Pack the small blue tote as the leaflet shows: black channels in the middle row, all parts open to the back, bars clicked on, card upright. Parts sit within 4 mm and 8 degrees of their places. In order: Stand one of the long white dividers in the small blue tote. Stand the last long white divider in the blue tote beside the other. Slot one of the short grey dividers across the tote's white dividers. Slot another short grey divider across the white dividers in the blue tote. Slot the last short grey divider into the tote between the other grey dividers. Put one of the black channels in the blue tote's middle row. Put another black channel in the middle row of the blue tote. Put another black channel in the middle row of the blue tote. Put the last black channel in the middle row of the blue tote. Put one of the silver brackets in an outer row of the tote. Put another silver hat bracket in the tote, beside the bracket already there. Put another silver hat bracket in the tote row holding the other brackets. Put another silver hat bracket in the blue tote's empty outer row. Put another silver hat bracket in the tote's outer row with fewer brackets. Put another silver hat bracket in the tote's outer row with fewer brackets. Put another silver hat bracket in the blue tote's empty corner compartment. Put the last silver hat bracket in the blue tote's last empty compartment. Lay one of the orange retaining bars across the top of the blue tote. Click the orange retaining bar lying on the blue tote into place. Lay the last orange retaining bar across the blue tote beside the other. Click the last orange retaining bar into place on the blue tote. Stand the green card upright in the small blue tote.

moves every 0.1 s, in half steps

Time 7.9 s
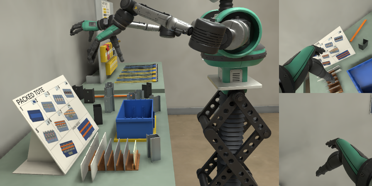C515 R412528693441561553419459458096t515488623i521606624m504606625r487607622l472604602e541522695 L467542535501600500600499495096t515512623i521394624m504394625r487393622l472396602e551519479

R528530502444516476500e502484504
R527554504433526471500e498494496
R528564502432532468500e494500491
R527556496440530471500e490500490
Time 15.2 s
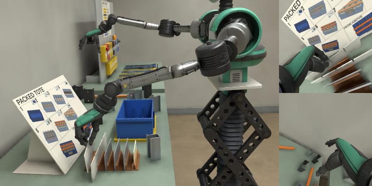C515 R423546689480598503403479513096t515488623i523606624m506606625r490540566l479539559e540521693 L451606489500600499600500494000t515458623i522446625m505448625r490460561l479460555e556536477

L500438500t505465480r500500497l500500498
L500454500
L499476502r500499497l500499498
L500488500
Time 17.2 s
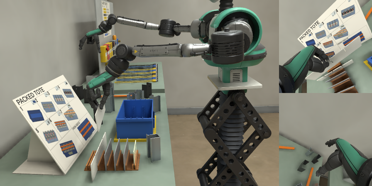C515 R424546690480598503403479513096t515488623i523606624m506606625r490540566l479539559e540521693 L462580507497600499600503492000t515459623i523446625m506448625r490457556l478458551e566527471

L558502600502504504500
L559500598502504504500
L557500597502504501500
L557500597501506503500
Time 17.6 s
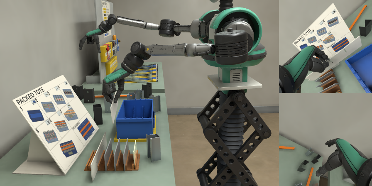C515 R424546689480598503403479513096t515488623i523606624m506606625r490540566l479539559e540521693 L474580527494600500599506489000t515459623i523446625m506448625r490457556l478458551e567527471

L557500597501506503500
L557500597502504504500e480504508
L557500597502504504500
L559500598501504503500
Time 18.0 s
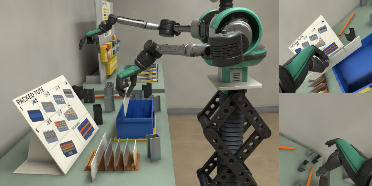C515 R423546689480598503403479513096t515488623i523606624m506606625r490540566l479539559e540520693 L485580546491600501599509486000t515459623i523446625m506448625r490457556l478458551e563529472

L557502597501504503500
L555506593501504503500
L551514585501504503500
L536524561e462522527
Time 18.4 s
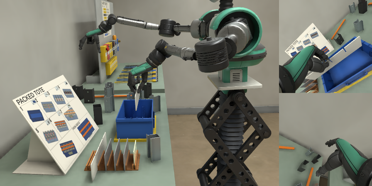C515 R423546690480598503403479513096t515488623i523606624m506606625r490540566l479539559e540521693 L496581565489599501598511483000t515459623i523446625m506448625r490457556l478458551e554534478

L521532534e479516517
L509524511500502500500
hold
L500500500
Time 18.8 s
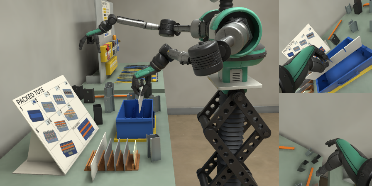C515 R423546689480598503403479513096t515488623i523606624m506606625r490540566l479539559e540520693 L499586569488599501598512482000t515459623i523446625m506448625r490457556l478458551e551536481

hold
Lt503466480
hold
hold
L501506498497498501500
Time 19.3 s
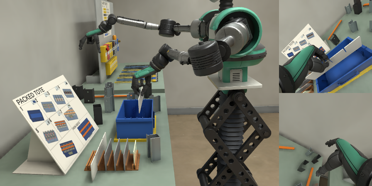C515 R423546690480598503403479513096t515488623i523606624m506606625r490540566l479539559e540521693 L498586569489599501598511482000t515459623i523446625m506448625r490457556l478458551e551536481

L502514497494498501500
L503518499496498502500
L502516501
L501512506
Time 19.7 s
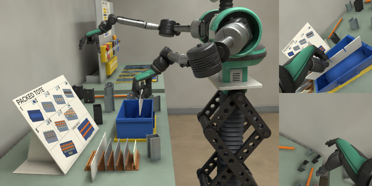C515 R423546690480598503403479513096t515488623i523606624m506606625r490540566l479539559e540521693 L499589569488599499598512483000t515459623i523446625m506448625r490457556l478458551e550538482

L500510507
L501510506
L500516500503500499500
L501522496504500501500
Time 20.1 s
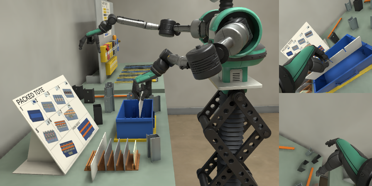C515 R423546689480598503403479513096t515488623i523606624m506606625r490540566l479539559e540520693 L499592569488599500598512483000t515459623i523446625m506448625r490457556l478458551e550539482

L502528494506500499500t502466481
L501526496504500501500
L501522496504500501500
L499514497
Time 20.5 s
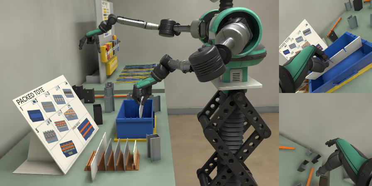C515 R424546690480598503403479513096t515488623i523606624m506606625r490540566l479539559e540521693 L499597569488599503598513484000t515459623i523446625m506448625r490457556l478458551e552541481

hold
hold
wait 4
L500502500
L502506501
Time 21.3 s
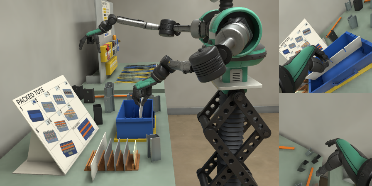C515 R424546690480598503403479513096t515488623i523606624m506606625r490540566l479539559e540521693 L499598569487599503598513484000t515459623i523446625m506448625r490457556l478458551e553541481

L502510501
L502510501
L500508500
hold
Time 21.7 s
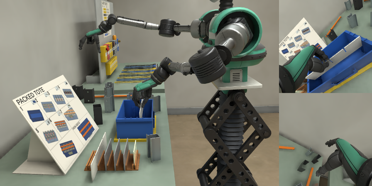C515 R423546689480598503403479513096t515488623i523606624m506606625r490540566l479539559e540521693 L499600569488599503598513484000t515459623i523446625m506448625r490457556l478458551e553542481

hold
L502498501
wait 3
L500520500
L501542498500498500500
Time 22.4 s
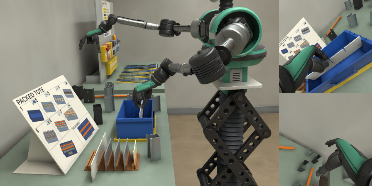C515 R424546690480598503403479513096t515488623i523606624m506606625r490540566l479539559e540520693 L499602569487599503598513484000t515459623i523446625m506448625r490457556l478458551e553542482

L503558499e496518509
L503556499
L502544501
L503532499
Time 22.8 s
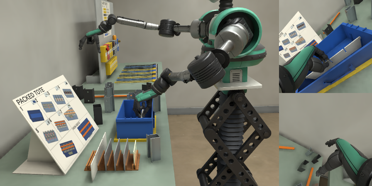C515 R423546690480598503403479513096t515488623i523606624m506606625r490540566l479539559e540521693 L499612569488599503598513485000t515459623i523446625m506448625r490457556l478458551e552546483

L503516499
hold
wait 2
L500500500t500481492i498512495m500511494
L500502500t500498500i500501500m500501500
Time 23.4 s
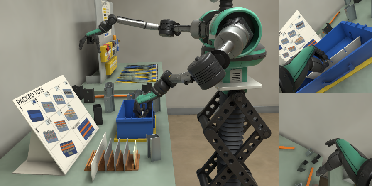C515 R423546690480598503403479513096t515488623i523606624m506606625r490540566l479539559e540521693 L499614569487599503598513485000t515459623i523446625m506448625r490457556l478458551e552547484

Lt500501500i500499500m499499500
Lt499501500i499498500m499498500
Lt500501499i499498499m499498499
Lt500502499i500498499m500498499
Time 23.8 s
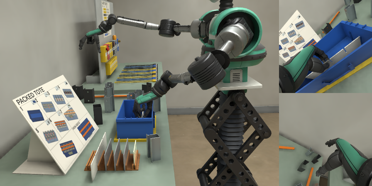C515 R424546690480598503403479513096t515488623i523606624m506606625r490540566l479539559e540521693 L499614569487599503598513485002t515461624i523444625m506445625r490457556l478458551e552547484

Lt500505500i500496500m500494500r500501502l500501501
L500496500t500507501r500502506l501502505
L503482499t500507501r500501504l500501504
L503464499t500506501i501499500r500503504l501501506
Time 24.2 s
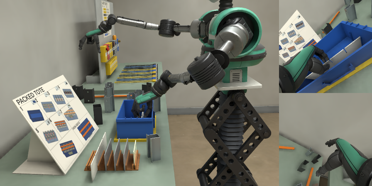C515 R423546690480598503403479513096t515488623i523606624m506606625r490540566l479539559e540521693 L499613569488599503598512485012t515467624i523440625m506440625r490459560l479460554e552547483

L502444501t500502501r500502504
L499438502t500499500l501501504
L500446500l500500502
L500462500t500498500r500500502
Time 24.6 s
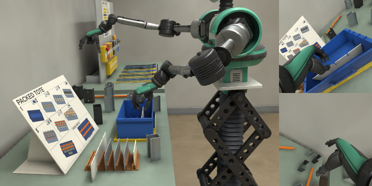C515 R424546690480598503403479513096t515488623i523606624m506606625r490540566l479539559e540521693 L499602569487599503598513485014t515468624i524440625m506439625r490461564l479461559e553543482

L500480500
Lr500499501
Lm501500500r500499501
hold
hold
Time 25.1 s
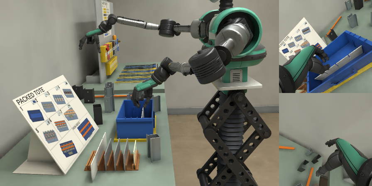C515 R423546690480598503403479513096t515488623i523606624m506606625r490540566l479539559e540521693 L499600569487599503598513485012t515467625i524440625m507440625r490460566l479461559e552542482

hold
hold
L497476493t500505500i500495500m500495500e501484496
L489456480t500506500i500494500m500494500e507470486
L475454449498498499500e528460470
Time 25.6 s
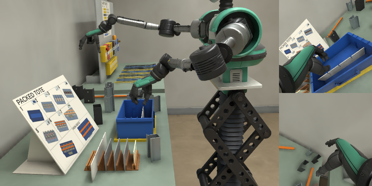C515 R423546690480598503403479513096t515488623i523606624m506606625r490540566l479539559e540521693 L498594567487599503598513485022t515471625i524435625m507435625r490460566l479461559e553539480

L462470418498498496500e548462462
L451484398499498494500e557460459
L448494392499496494500e555466465
L446498391499496494500e548468472
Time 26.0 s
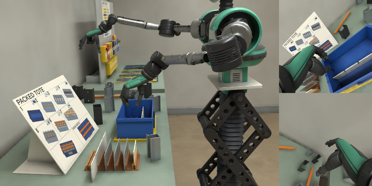C515 R424546689480598503403479513096t515488623i523606624m506606625r490540566l479539559e540521693 L488592547491600501599509487024t515473625i524434625m507434625r490460566l479461559e563532473

L446498391499496494500e541474479
L446498391
L448496392498496496500
L446496391498496496500
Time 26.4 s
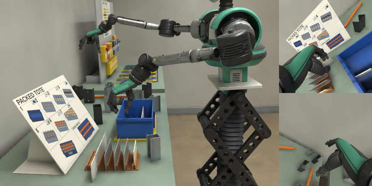C515 R424546690480598503403479513096t515488623i523606624m506606625r490540566l479539559e540521693 L477591525495600500599505489024t515473625i524434625m507434625r490460566l479461559e570528470

L448498392499496494500
L448498392499496494500
L447498393
L447502393498496496500
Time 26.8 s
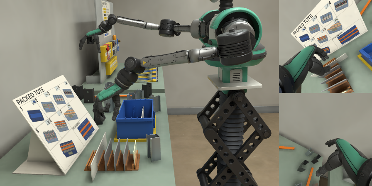C515 R424546690480598503403479513096t515488623i523606624m506606625r490540566l479539559e540521693 L467591503498600500600502491024t515473625i524434625m507434625r490460566l479461559e570527470

L449512397498496496500
L460542420
L476570447498498499500
L490572476
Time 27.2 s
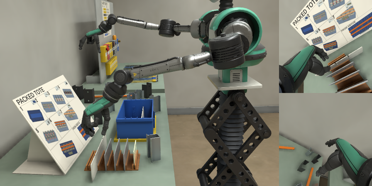C515 R423546689480598503403479513096t515488623i523606624m506606625r490540566l479539559e540521693 L460601489501600499600499493024t515473625i524434625m507434625r490460566l479461559e565530472

L498552492
L502528501
L502510501500500500500
hold
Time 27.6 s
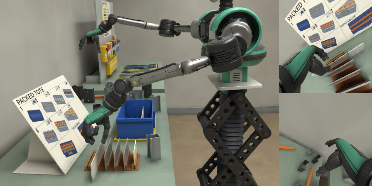C515 R424546690480598503403479513096t515488623i523606624m506606625r490540566l479539559e540521693 L460606488501600499600499493024t515473625i524434625m507434625r490460566l479461559e563532473

hold
hold
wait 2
L500516500500498500500t500494500i500504500m500505500
L499532502
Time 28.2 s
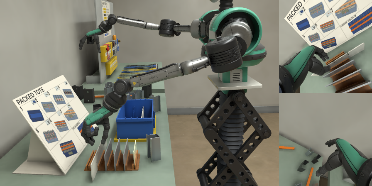C515 R424546690480598503403479513096t515488623i523606624m506606625r490540566l479539559e540521693 L460607488501600499600499494020t515470625i524435625m507436626r490460566l479461559e563533473

L499544502501498498500t500494500i500504500m500505500e487508508
L500538500t500495500i500504500m500506500
L499524497t500495500i500504500m500505500
Lt500495500i500504500m500506500
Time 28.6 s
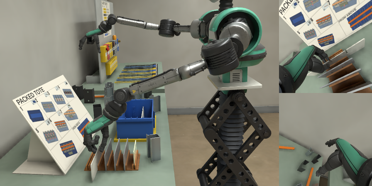C515 R423546689480598503403479513096t515488623i523606624m506606625r490540566l479539559e540521693 L459614488501600500600499494007t515464625i524440625m507443626r490460566l479461559e561534474

Lt500495500i500504500m500506500
L502498501t500495500i500504500m500506500
Li500505500m500502499
Lt500499499i500505500
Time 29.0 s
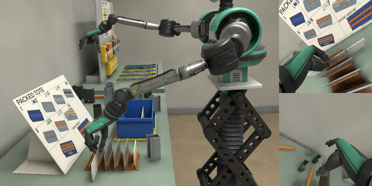C515 R424546690480598503403479513096t515488623i523606624m506606625r490540566l479539559e540521693 L460614488501600500600499494001t515461625i524445625m507446626r490460566l479461559e561534474

Li500505500
Lt501483493i498506497m499510496r500500499l500500499
Lt504467485i496512494m498516493r500500497l500500497
L500496500t506457475i495517490m497520488l501500497
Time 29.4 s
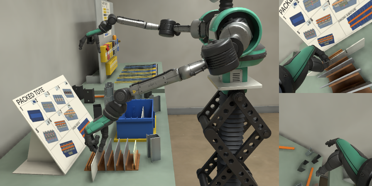C515 R423546690480598503403479513096t515488623i523606624m506606625r490540566l479539559e540521693 L459614488501600500600499494000t515459624i523447625m507447626r490460564l478461557e561534474

L500480500t506459476r500500497
L500462500m497521487r500500497l501499498
L500442500l500500498
L499432502r500500497l500500498
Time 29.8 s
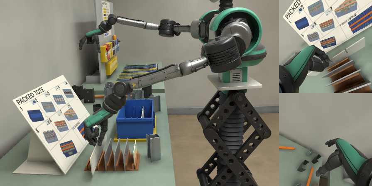C515 R423546689480598503403479513096t515488623i523606624m506606625r490540566l479539559e540521693 L459606488501600500600499494000t515459624i525447625m507447626r490460561l479460555e562533473

L500438500r500500497l500500498
L500454500
L500474500r500499497l500499498
hold
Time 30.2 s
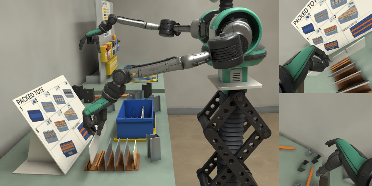C515 R424546690480598503403479513096t515488623i523606624m506606625r490540566l479539559e540521693 L459598489501600500600499494000t515459624i525447625m507447626r490459558l479460552e564530472

hold
Lr499499499l500499499
L500498500
hold
Lt506460477r500498499
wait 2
L500478500
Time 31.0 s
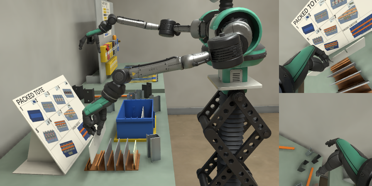C515 R423546689480598503403479513096t515488623i523606624m506606625r490540566l479539559e540521693 L459598489501600500600499494000t515459624i525447625m507447626r490457556l478458551e564530472

L501452503
L505422511
L511412527
L521428558499500502500
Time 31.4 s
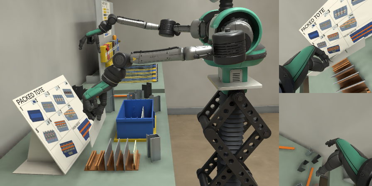C515 R423546689480598503403479513096t515488623i523606624m506606625r490540566l479539559e540521693 L460583492501600500600499494000t515459624i525447625m507447626r490457556l478458551e566527471

L530460591
L535486609497500501500
L537496612e491496503
L537502612497500501500
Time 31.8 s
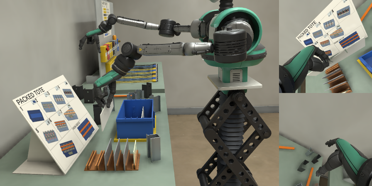C515 R423546690480598503403479513096t515488623i523606624m506606625r490540566l479539559e540521693 L467580513500600498600500495000t515459624i525447625m507447626r490457556l478458551e567526471

L538500611
L538500611
L537500612499502502500
L537500612
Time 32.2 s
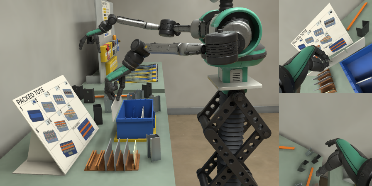C515 R424546689480598503403479513096t515488623i523606624m506606625r490540566l479539559e540521693 L475580535498600496600502494000t515459624i525447625m507447626r490457556l478458551e561528473

L537500612e447510532
L537500612497500501500t506461477i494518490e441510537
L538500611e435510545
L538506608
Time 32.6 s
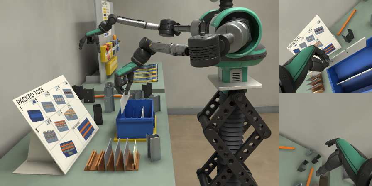C515 R423546690480598503403479513096t515488623i523606624m506606625r490540566l479539559e540521693 L482580557498600495600502494000t515459624i526448624m507447626r490457556l478458551e550530481

L533512597
L524524572500500500500
L513532541
L507526515
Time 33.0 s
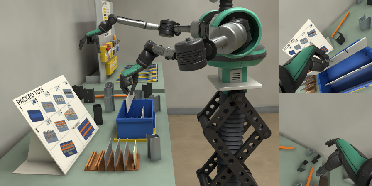C515 R423546690480598503403479513096t515488623i523606624m506606625r490540566l479539559e540521693 L486586570498600494600502494000t515459624i526448624m507447626r490457556l478458551e541534489

hold
hold
hold
hold
L500498500499500502500
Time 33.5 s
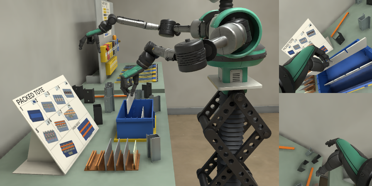C515 R423546690480598503403479513096t515488623i523606624m506606625r490540566l479539559e540521693 L487586570498600495600502494000t515459624i526448624m507447626r490457556l478458551e541535489

hold
hold
L500504500497498501500
L498508499493496503500
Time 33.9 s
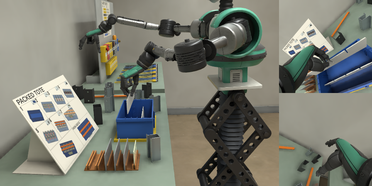C515 R424546689480598503403479513096t515488623i523606624m506606625r490540566l479539559e540521693 L486586570497600493600503495000t515459624i526448624m507447626r490457556l478458551e540535490

L498510499492496502500
L501508498492496502500
L501510498
L502512501
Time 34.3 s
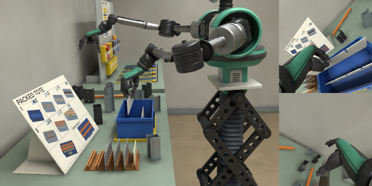C515 R423546690480598503403479513096t515488623i523606624m506606625r490540566l479539559e540521693 L486588569496599488600504497000t515459624i526448624m507447626r490457556l478458551e539536492

L501512506
L502510508t507461477i493519490
L501510506503500499500
L500514500
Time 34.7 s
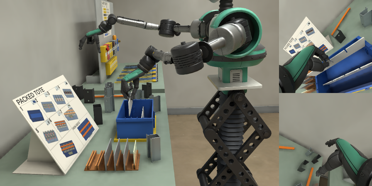C515 R423546690480598503403479513096t515488623i523606624m506606625r490540566l479539559e540521693 L486591570496599489600504497000t515459624i524447625m507447626r490457556l478458551e538537493

L499520494504500501500
L500526493507500500500
L500528493e510500490
L501524496e505502496
